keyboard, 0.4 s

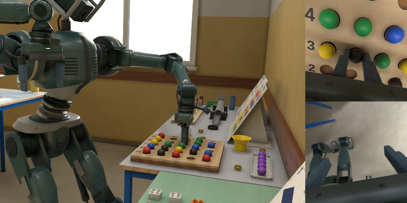R -313 129 952, 0 100 0, -59 0 -81, 110. L 148 390 1329, 0 100 0, -28 0 -96, 27. Base. Camera 431, 1 17 99, 100 -4 0

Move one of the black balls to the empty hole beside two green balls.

L> z11
